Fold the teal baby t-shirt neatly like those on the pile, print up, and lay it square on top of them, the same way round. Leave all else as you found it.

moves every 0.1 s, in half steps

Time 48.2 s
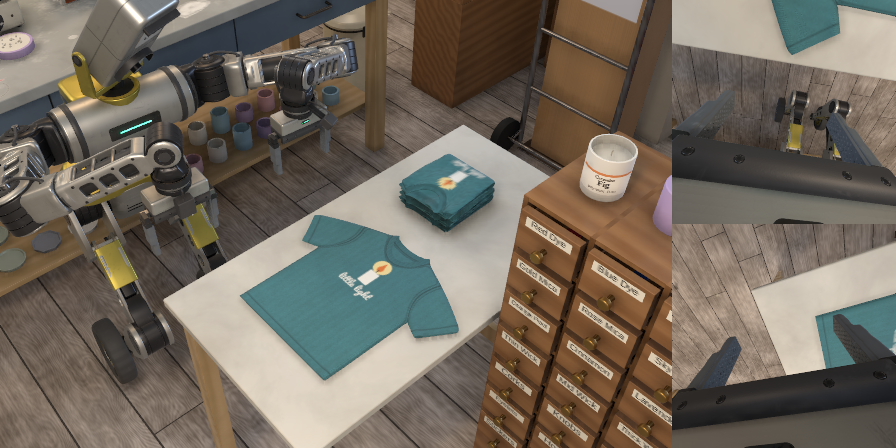C544 R422743501500600500581500558110e356715494 L474751565500600500419500441110e494726628

hold
R500498500 L500496500
R500490500e500488500 L500488500e500488500
R500478500e500476500 L500478500e500476500
R500468500e500468500 L500470500e500468500
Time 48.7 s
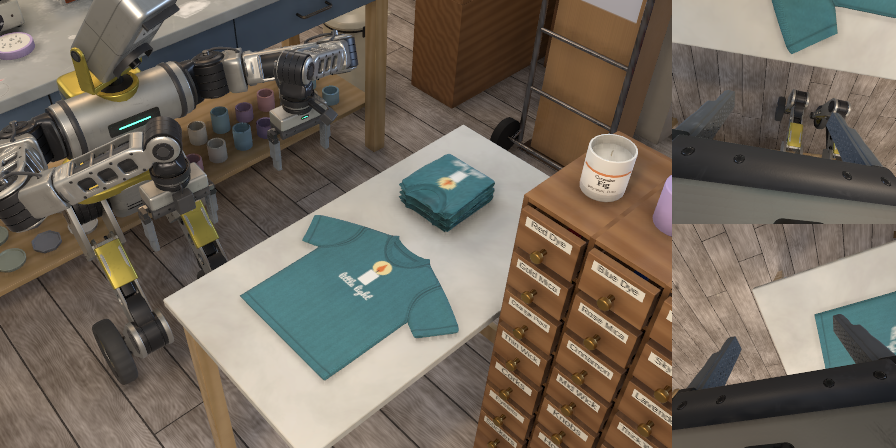C544 R422739501500600500581500558110e356713494 L474747565500600500419500441110e494723628

R500460500e502462500 L500460500e500462500
R500450500e502454502 L500450500e500456498
R500448500e502454502 L500448500e500456498
R500456500e500458500 L500456500e500458498
R500458500e500458500 L500458500e500458500
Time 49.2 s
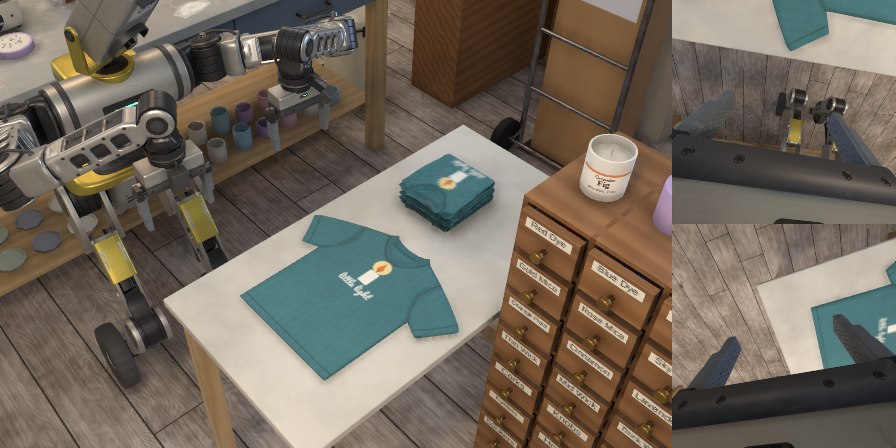C544 R422726501500600500581500559110e356701495 L474734565500600500419500441110e494712627

R500462500e500460500 L500462500e500460502
R500460500e500460500 L500462500e500460500
R500458500e500458500 L500460500e500460500
R500458500e500458500 L500458500e500458500
R500460500e500458500 L500458500e500458500
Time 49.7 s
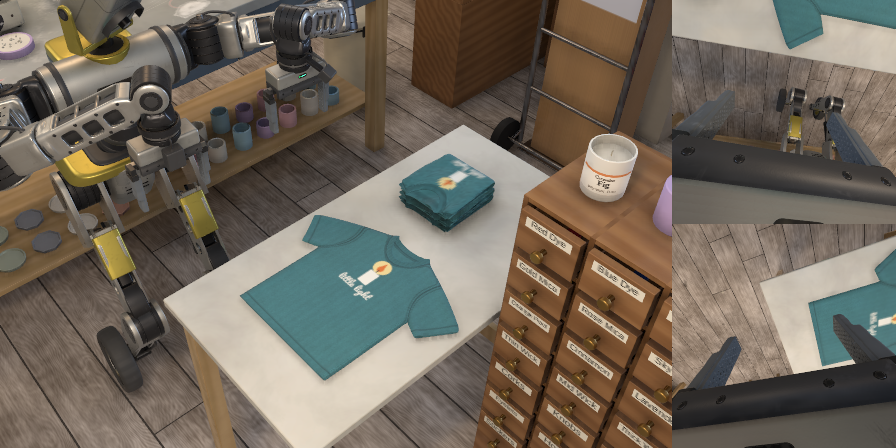C544 R422715501500600500581500558110e356689495 L474723565500600500419500441110e494700627

R500462500e500460500 L500462500e500460500
R500462500e500462500 L500462500e500462500
R500462500e500462500 L500462500e500462500
R500462500e500462500 L500462500e500462500
R500464500e500464500 L500464500e500462500
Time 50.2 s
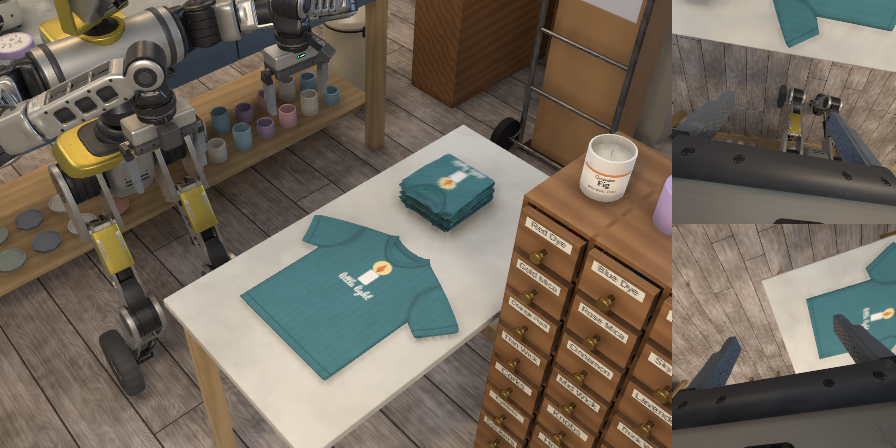C544 R422704501500600500581500558110e356678495 L474712565500600500419500441110e494689627

R500464500e500464500 L500464500e500464500
R500464500e500464500 L500464500e500464500
R500464500e500464500 L500466500e500464500
R500468500e500466498 L500468500e500464500
R500474500e498468496 L500472500e502466504
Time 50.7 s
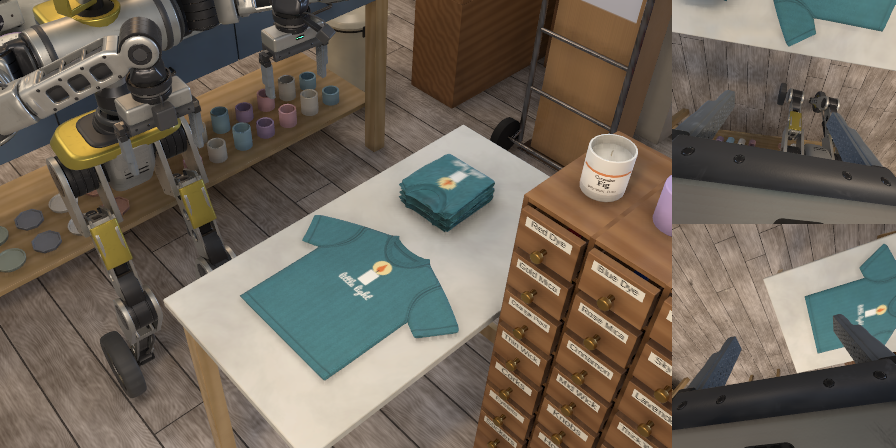C544 R422694501500600500581500559110e356668495 L474702565500600500419500441110e494679627

R500484500e498478498 L500482500e502476502
R500494500
hold
L500498500
hold
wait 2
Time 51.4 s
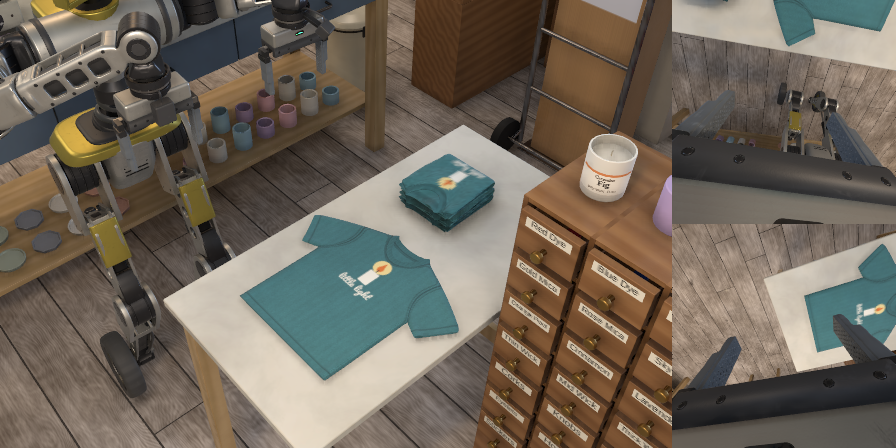C544 R422693501500600500581500558110e356666494 L474701565500600500419500441110e494676628

B501500505
B502500514
B502500523
B503500531
R502500502 L500500502 B504500539
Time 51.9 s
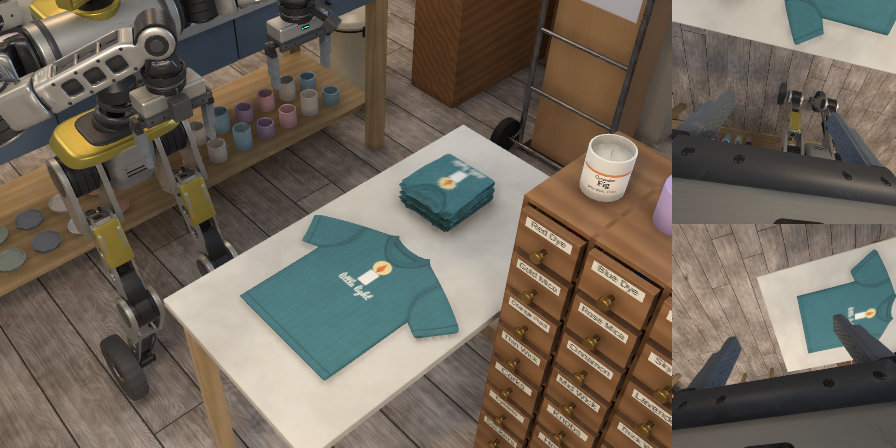C544 R429693504500600500577500564110e364666493 L477701572500600500423500436110e493676635

B505500547
L502500502 B506500554
B507501560
B508501566
B508500570
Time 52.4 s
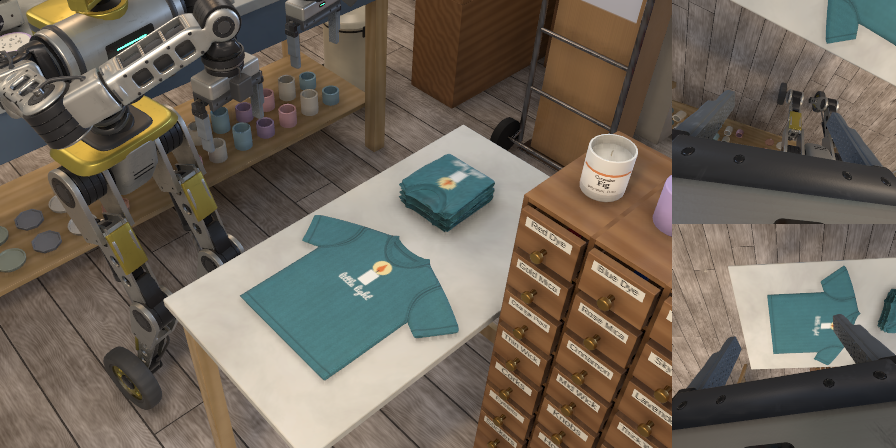C544 R452693517500600500562500579110e390666492 L484701594500600500439500421110e486676659

B508500574
R500498500 B508501577
B509501579
B509501579
R500500500 L500500500 B509501579
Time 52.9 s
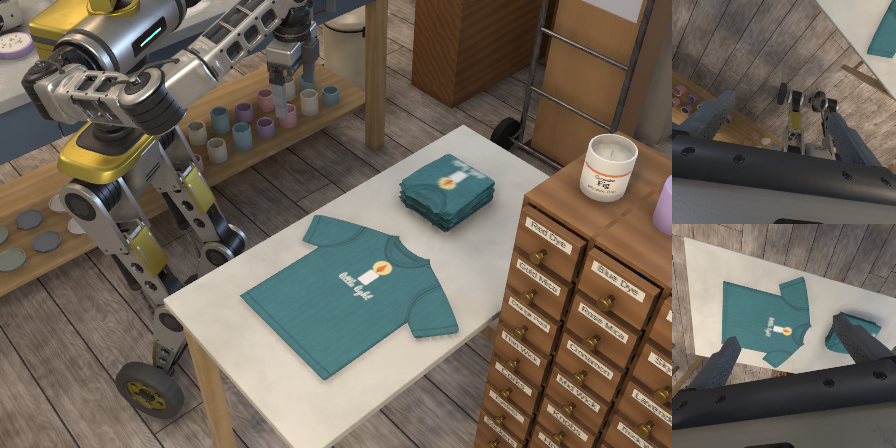C544 R478693542500600500535500594110e426665500 L485701625500600500465500406110e467676688

B509500578
B508500576
B508501573
B508501569
B507500564
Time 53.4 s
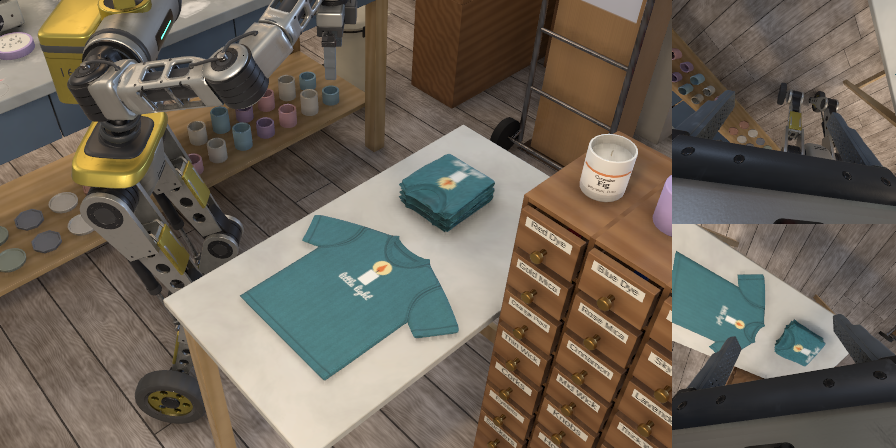C544 R494693573500600500507500600110e456665518 L477701654500600500493500400110e442676710

B506500558
R498500498 B506500551
B505500544
L502500498 B504500536
R500500498 B503500528
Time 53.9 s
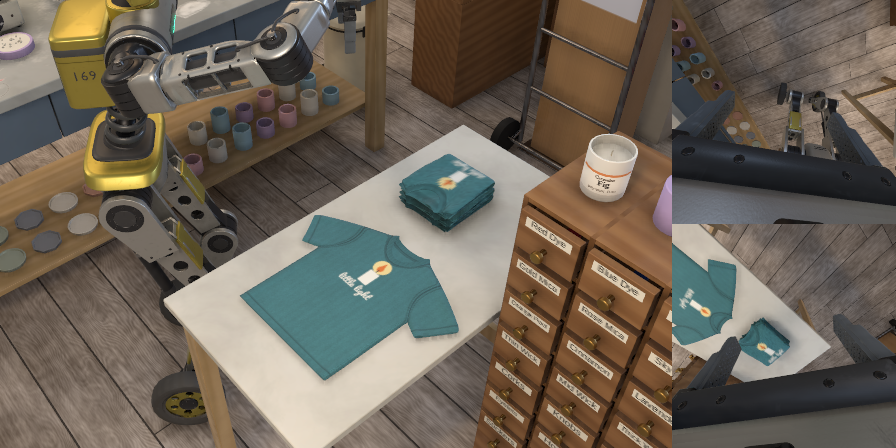C544 R499693593500600500489500599110e473665534 L468701671500600500511500401110e423676719

B502500519
R500500498 B501500511
L500500498 B503500503
B513500500
R502500498 B528500499
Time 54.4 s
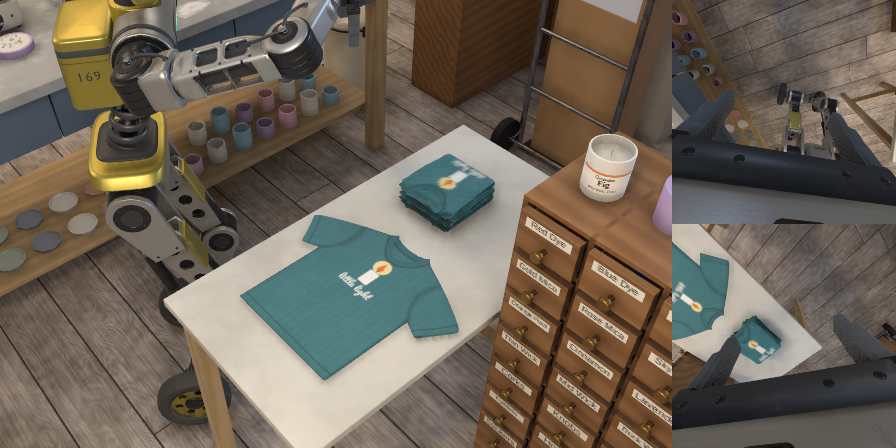C544 R501693599500600500484500599110e478666537 L467701675500600500516500401110e421676721

B542500500
B551500500
B556500500
B556500500
B551500500
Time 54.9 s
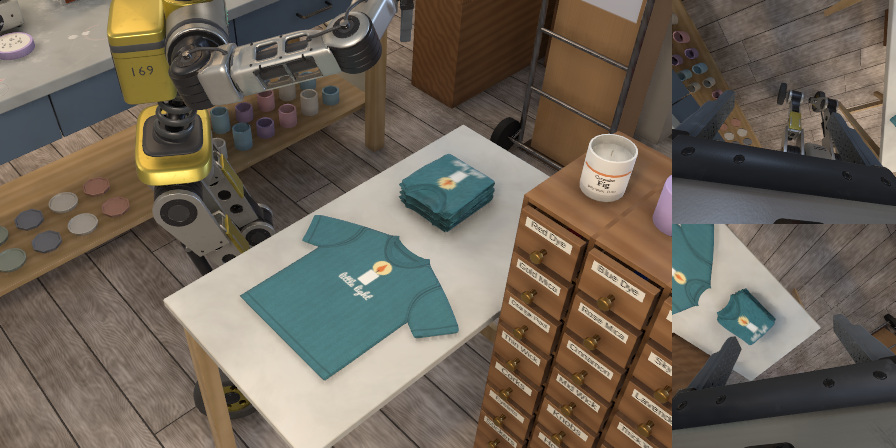C544 R530693603500600500484500599110e505666541 L495701679500600500516500401110e449676725

B541500500
B528500500
B513500500
B502500497
B499500490
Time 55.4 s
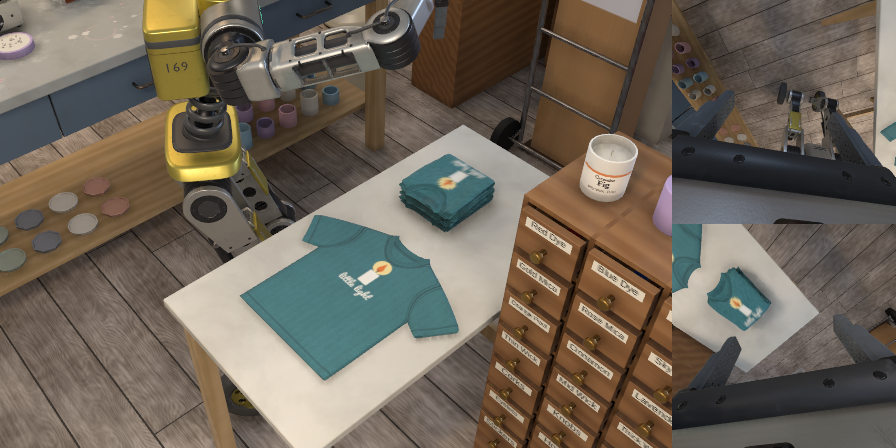C544 R543693605500600500485500599110e518666543 L509701681500600500515500401110e462676727

B501500480
B503500471
R502502498 L504500498 B504500463
B504500456
B504500448
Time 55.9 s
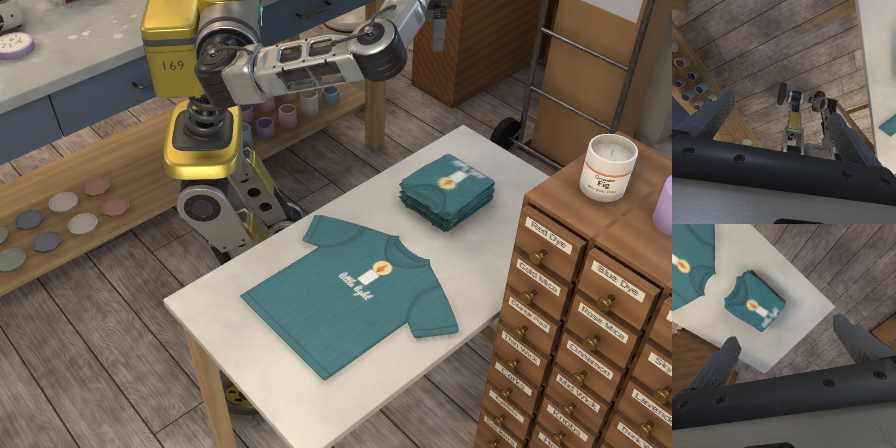C544 R543693591500600500497500600110e511666532 L518701670500600500503500400110e478676722

R500500498 B505500441
B506500436
B506500431
L500500498 B506500427
B506499424
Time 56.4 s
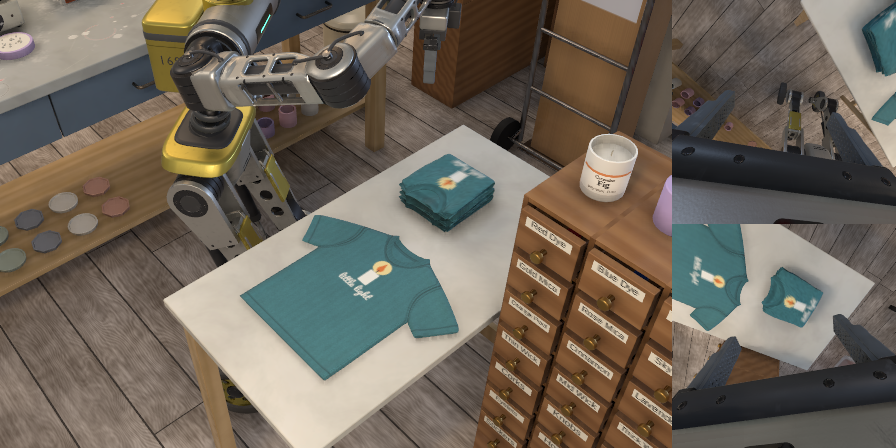C544 R539693562500600500522500597110e493666513 L536701645500600500478500402110e510676705

B507499422
B507500421
B506500421
B506499422
B506499425
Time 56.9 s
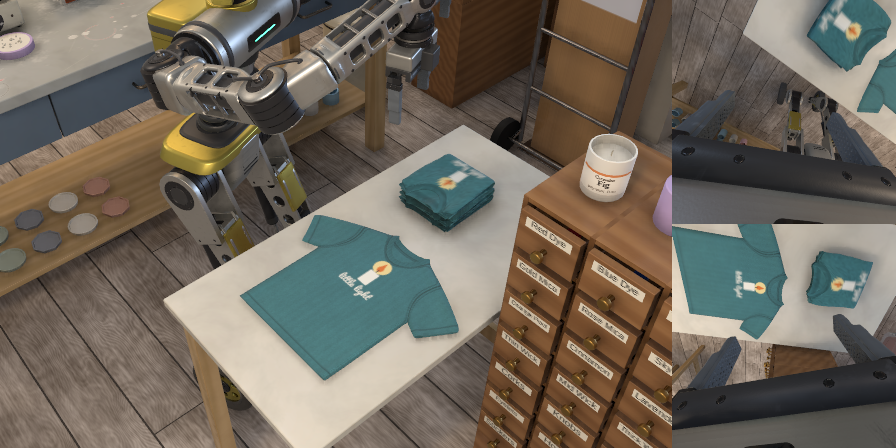C544 R525693530500600500551500586110e466666497 L546701610500600500449500414110e540676675

B506500428
B506500432
B505500438
L500500500 B505500444
B504500451
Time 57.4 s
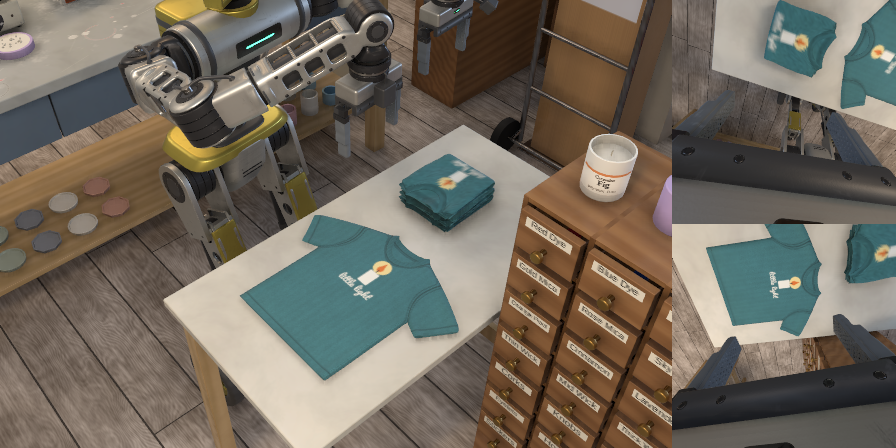C544 R506693507500600500571500571110e441666490 L547701579500600500429500429110e557676644

B503499458
L500500502 B503499466
B502500475
R502500500 L502500502 B501501484
R504500502 B501500493
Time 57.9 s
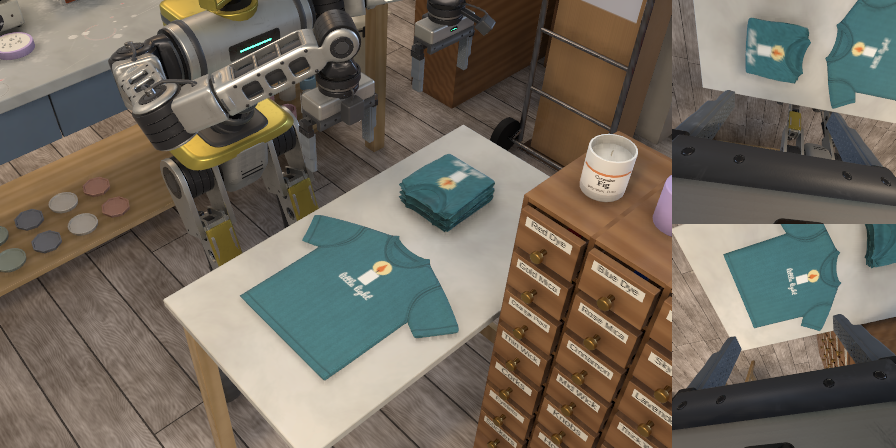C544 R495693498500600500579500562110e429666490 L545701565500600500421500438110e562676628

hold
hold
hold
hold
R497512492500506500500e490496497 L499510488500494500500e499494494
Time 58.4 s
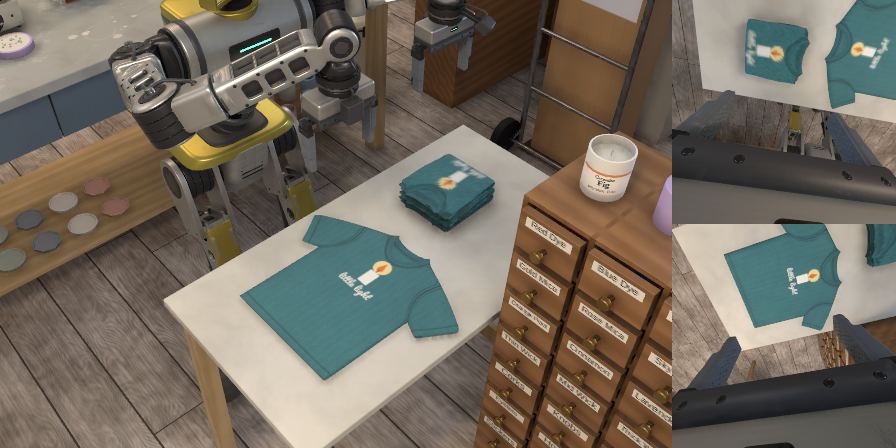C544 R495693498500600500579500561110e429666490 L545701565500600500422500438110e562676628

R492524483500512500495e479494494 L497522474500488500495e499488488
R488530477500516500500e473494491 L496528463500484500500e498486482
R487536475500518500496e473496491 L496530461500482500497e498488478
R485540472500520500500e473506489 L494534459500480500500e499496472
R485540470500522500496 L493536455500478500495
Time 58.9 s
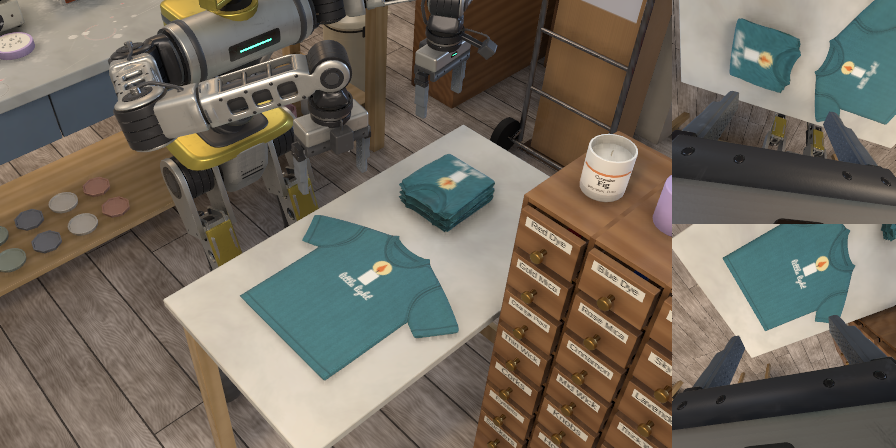C544 R492703491500600500588500547097e423665487 L543710554500600500433500425097e562674622

R487546467500524500500 L491538451500476500500
R489550467500524500495 L491540449498474500496
R487552467500526500500 L493544449498472500500
R485552466500528500495 L493548449500470500495
R483554466500530500500 L492546445500470500500
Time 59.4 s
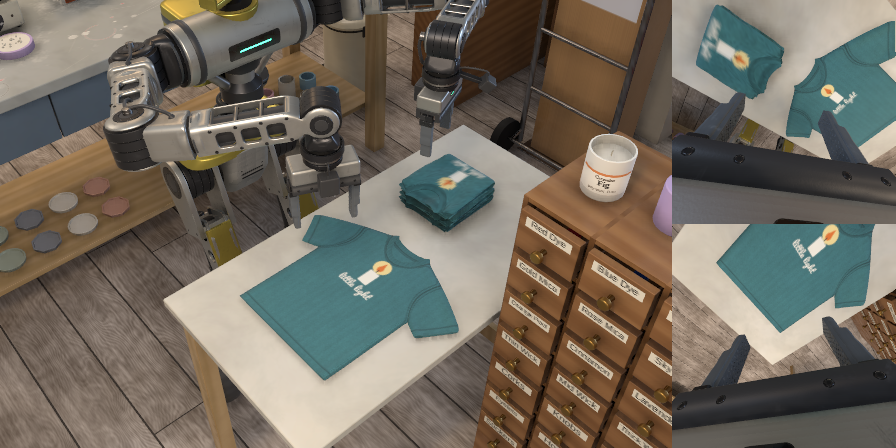C544 R488717482500600500597500523087e417672484 L541722540500600501456501410088e561677610

R483554466500532500495 L490544443498470500494
R483554468500532500500 L490544445498468500500
R483556470500532500494 L489544449500466500495
R485556468500532500500 L493546451500466500500
R487556467500534500495 L497548453498466498494
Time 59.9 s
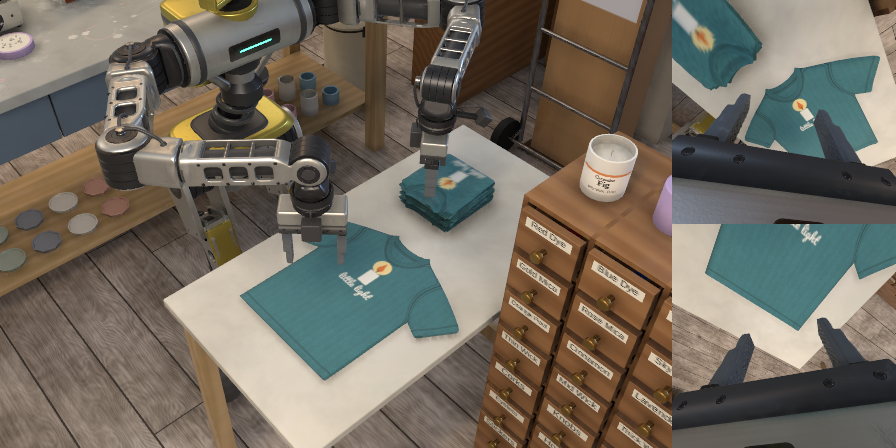C544 R484733473500600500600501491071e413679482 L539735525500600501487501401071e558681596

R489556467500534500500 L498550456498464498500
R489556469498534498494 L496552459500464500494
R489556471498534500500 L496550461500466500500
R490554475500534500495 L495550465498466500495
R492550481500534500500 L497548470498464500500
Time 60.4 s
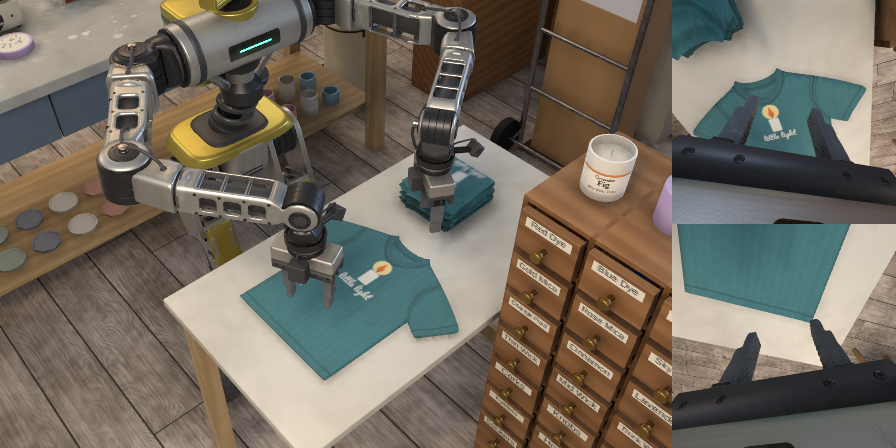C544 R481747465500600500592500462060e411687481 L538747515500600501518501402060e553688586

R491548485500534500495 L499548474498464500495
R495548487500532500500 L500544480500468500500
R497546490500530500500 L500542484500472500500
R499542492500522500500 L499542488498478500500
R499540492498516500496 L499540490498482500496
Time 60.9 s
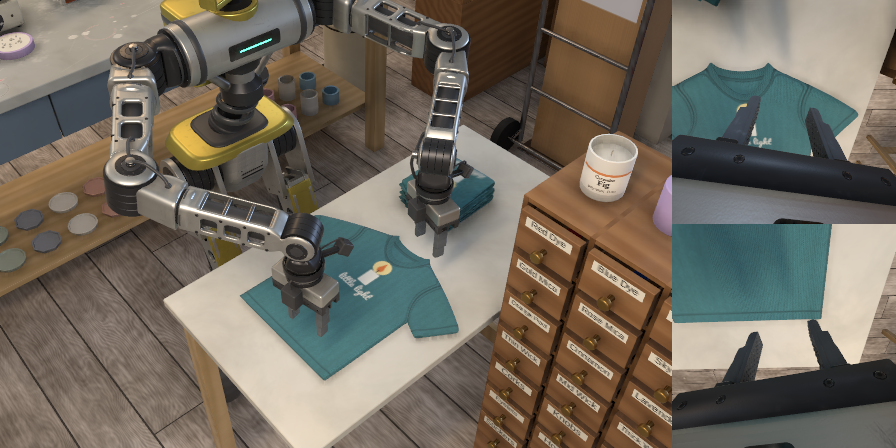C544 R479761462500600501577501436051e411693482 L538761510500600500547500412051e549694580

R499538492498512500500e504510502 L499536492500486500500
R497538492500510498500 L499534494500488500500
R497534494500510500500 L498532496500488500500
R497532494500510500497 L498532496500490500497
R496528496500510500500 L500530496500490498500
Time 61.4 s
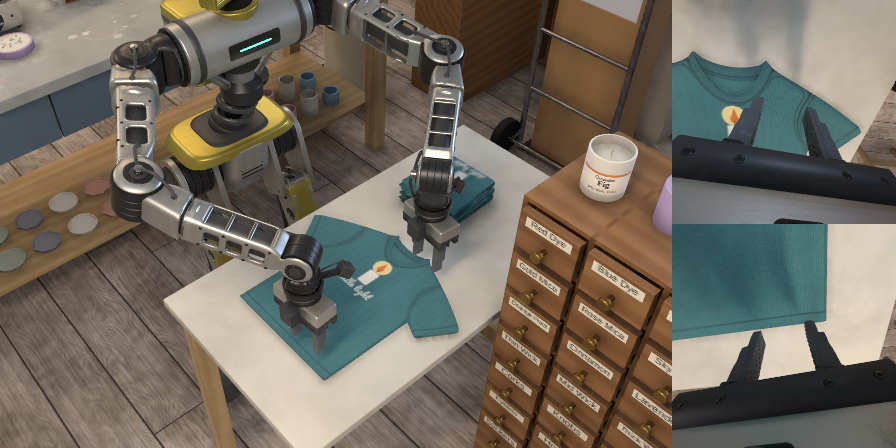C544 R479770460500600500570500429048e413697482 L537770508500600500556501417048e546699578

R496526496500510500500 L500526496500490498500
R500522498500508500500 L498522498500492500500
R500520498500506500500 L500520498500492500500
R502516500500506500500 L500516498498492500500
R502514500500506500503 L498514498498494500503
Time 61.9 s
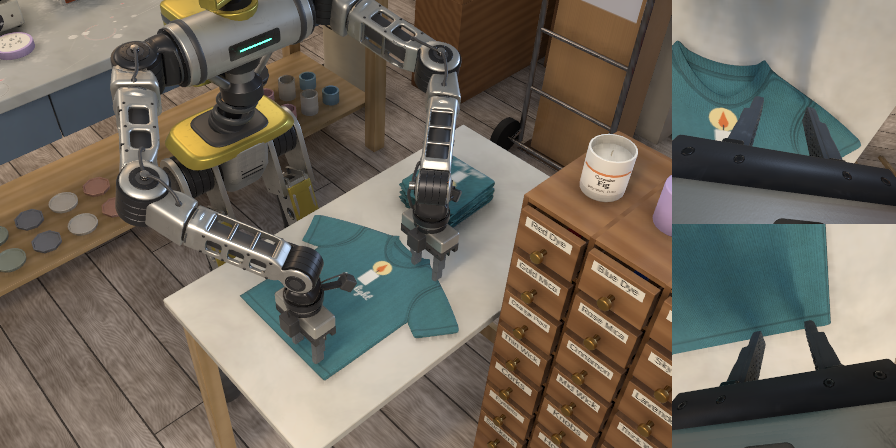C544 R479776460500600501564501423048e414700483 L537776507500600500563500423049e545703577

hold
R500504500500500500495 L500504500500500500495
R500500500
L500500500
hold
hold
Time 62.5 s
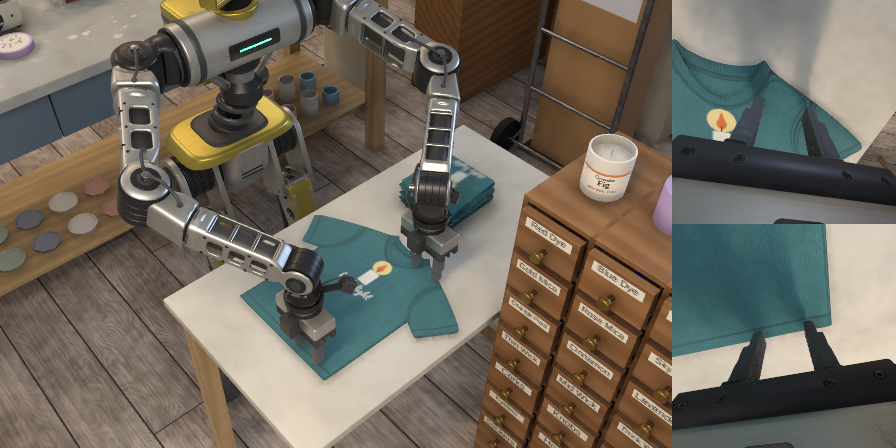C544 R479777459500600500564501423046e414700483 L537777507500600500564500423046e544703577

R500504500 L500504500
R500510500 L500508500
R502514500 L500514502
R502514500 L500516500
R502516502 L502516500
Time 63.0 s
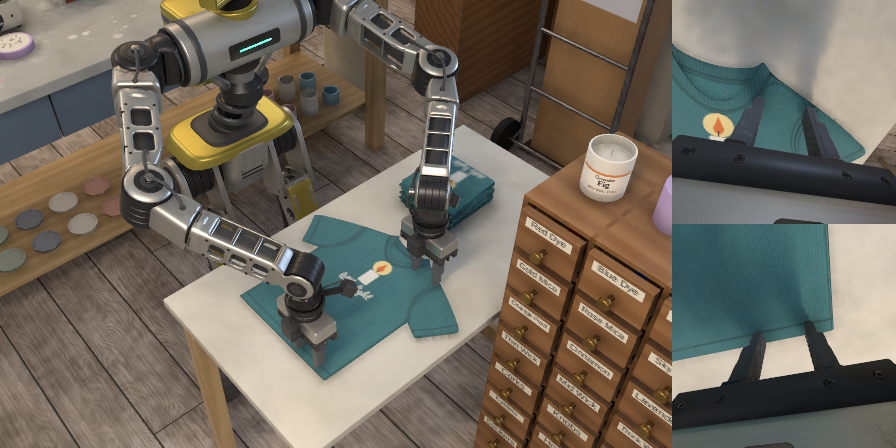C544 R479780459500600501564500423046e415702484 L537780507500600500564500423046e544705577

R502516502 L502514500
R502514502 L500514502
R500510500 L500510502
L500506500
hold
R500508500500500500500
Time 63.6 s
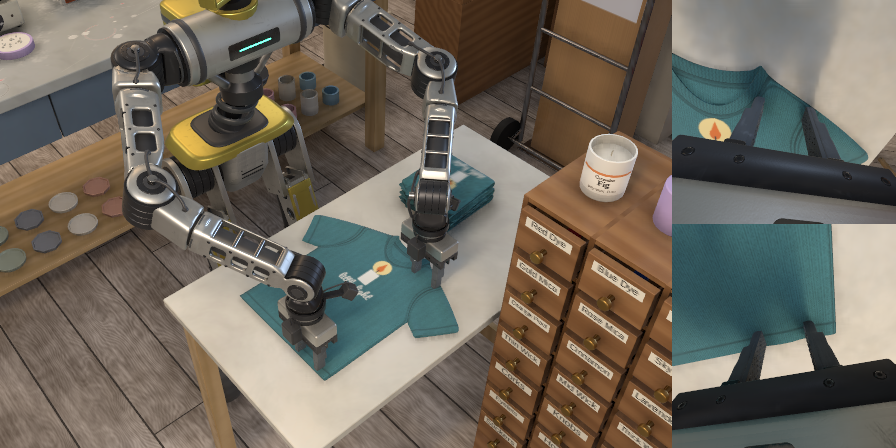C544 R479782460500600500564500423046e416703484 L537782508500600500564500423046e543706576

hold
R500508500500500500494 L500506500500500500494
hold
hold
hold
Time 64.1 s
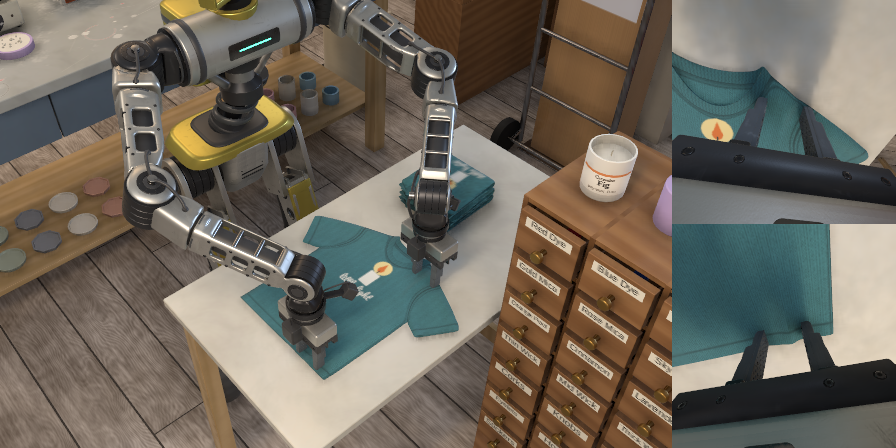C544 R479782460500600500564500423040e416703484 L537782508500600500563500423040e543706576

R500508500502500500494 L502506500500500500494
hold
hold
R498508502500500500494 L502506500500498500494
hold
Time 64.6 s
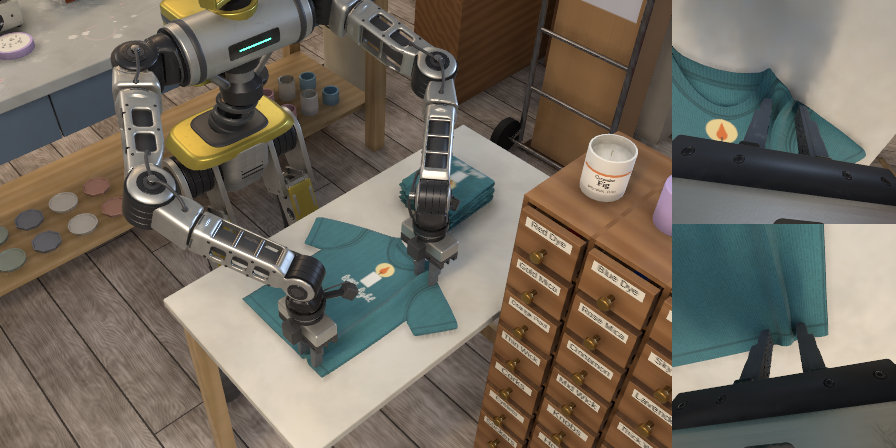C544 R479782460500600500564500423029e416703484 L537782508500600500564500423029e543706576

hold
R498508500500500500494 L502506500500500500494
hold
hold
R498508500502500502494 L502506500502500500494
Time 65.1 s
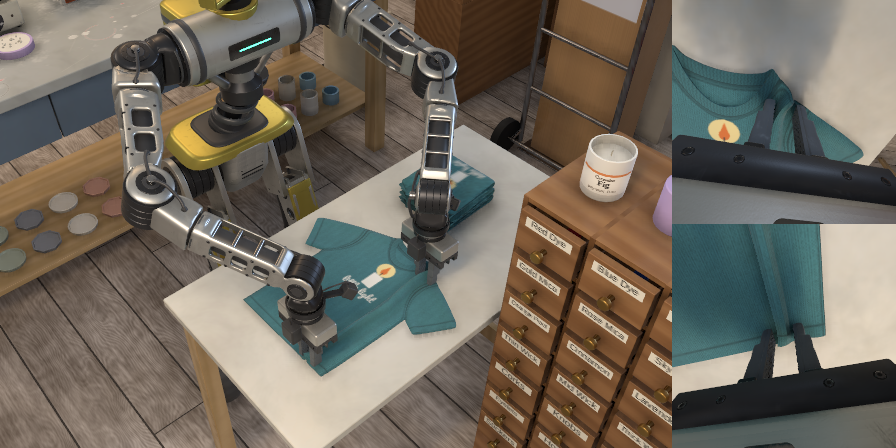C544 R479782460500600500564499423018e416703484 L537782508500600500564500423017e543706576

hold
L500506500500500498500
hold
R498508500500500500493 L502506500500500500494
hold
